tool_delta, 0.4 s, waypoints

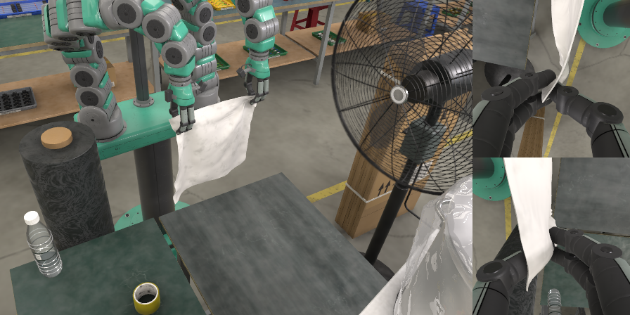R -123 677 953, -1 100 -3, 64 -2 -77, 0, tips 0 -5 146, 12 4 147, -12 4 148. L 97 676 1137, -1 100 0, -64 -1 77, 0, tips 0 2 145, 12 -4 147, -12 -5 147. Camera 989, 4 63 77, 100 -6 0

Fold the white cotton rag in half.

R501570555494493500500t500516492i500487494m500485492 L501425555501499501500t500486493i500512494m500514493
